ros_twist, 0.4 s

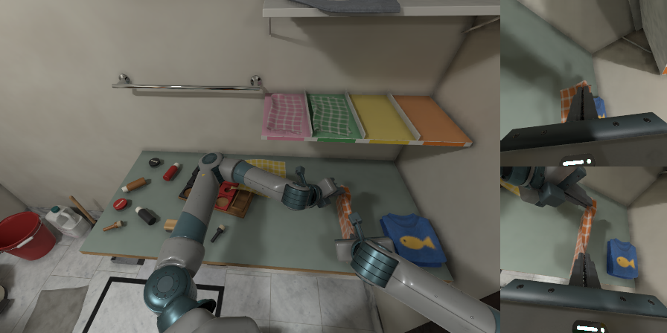R 574 25 164, 60 28 -75, 67 -69 28, 3. L 702 163 161, 86 -15 -49, 40 -41 82, 3. Base. Camera 112 -37 834, 45 55 -71, 76 -65 -3

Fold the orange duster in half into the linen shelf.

right_twist: {linear: {x: -0.012, y: -0.013, z: 0.046}, angular: {x: -0.13, y: -0.14, z: 0.00}}
right_gripper: {position: 0.002}
left_twist: {linear: {x: -0.014, y: -0.014, z: 0.045}, angular: {x: -0.06, y: -0.07, z: 0.00}}
left_gripper: {position: 0.001}
cmd_vel: {linear: {x: 0.000, y: 0.000}, angular: {z: 0.000}}
